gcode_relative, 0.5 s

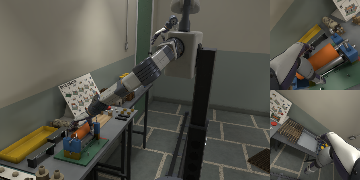R 340 -422 515, 0 0 -100, 100 0 0, 96, tips 15 -12 123, 21 106 124, 4 106 125, -13 107 122, -28 104 102. L 439 525 111, 6 4 -100, -100 -6 -6, 96, tips 15 12 123, 22 -106 124, 4 -106 125, -13 -107 122, -28 -104 102. Base. Camera -241 1412 701, 37 -88 -30, -91 -40 4

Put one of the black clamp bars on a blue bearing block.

T2 G91 G1 X2.0 Y-10.8 Z61.9 A-0.5 B0.1 C0.6 S96.0
